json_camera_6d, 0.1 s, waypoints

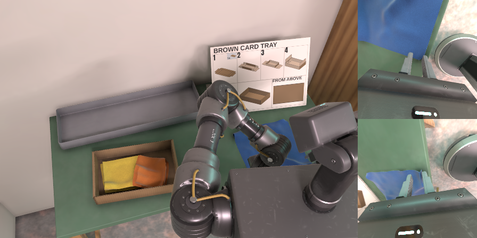R 509 163 1344, -13 36 92, 24 92 -32, 26. L 291 213 1311, 7 30 95, 28 91 -31, 25. Base. Camera 1203, -2 -61 -79
{"right": {"position": [0.509, 0.163, 1.344], "rotation": [0.962, -0.183, 0.202, 0.241, 0.915, -0.323], "gripper": 0.026}, "left": {"position": [0.291, 0.213, 1.311], "rotation": [0.958, -0.285, 0.020, 0.277, 0.909, -0.312], "gripper": 0.025}, "base": [0.000, 0.000, 0.000]}

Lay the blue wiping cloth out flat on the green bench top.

{"right": {"position": [0.509, 0.158, 1.329], "rotation": [0.962, -0.183, 0.202, 0.243, 0.910, -0.335], "gripper": 0.026}, "left": {"position": [0.291, 0.208, 1.296], "rotation": [0.958, -0.287, 0.019, 0.278, 0.907, -0.316], "gripper": 0.025}, "base": [0.000, 0.000, 0.000]}
